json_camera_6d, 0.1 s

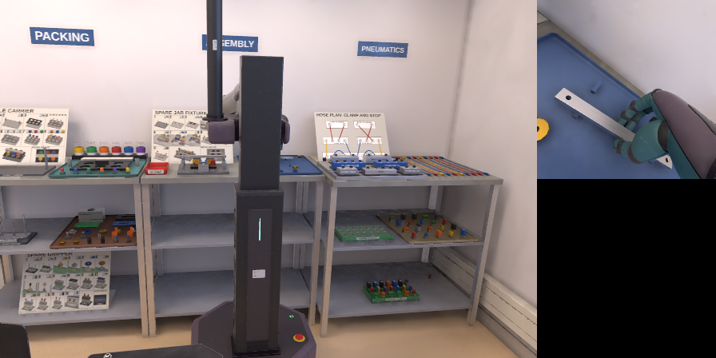R 27 -122 2242, -3 97 25, -15 -25 96, 17, tips 15 30 125, 24 61 126, 7 63 126, -10 40 66, -22 39 60. Base. Camera 472, 3 -97 -25
{"arm": {"position": [0.027, -0.122, 2.242], "rotation": [-0.988, 0.014, -0.154, -0.152, -0.254, 0.955], "gripper": 0.017, "thumb": [0.015, 0.030, 0.125], "index": [0.024, 0.061, 0.126], "middle": [0.007, 0.063, 0.126], "ring": [-0.010, 0.040, 0.066], "little": [-0.022, 0.039, 0.060]}, "base": [0.000, 0.000, 0.000]}

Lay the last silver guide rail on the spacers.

{"arm": {"position": [0.027, -0.122, 2.242], "rotation": [-0.988, 0.013, -0.154, -0.152, -0.254, 0.955], "gripper": 0.001, "thumb": [0.015, 0.032, 0.124], "index": [0.024, 0.056, 0.126], "middle": [0.007, 0.057, 0.126], "ring": [-0.010, 0.040, 0.066], "little": [-0.022, 0.039, 0.060]}, "base": [0.000, 0.000, 0.000]}
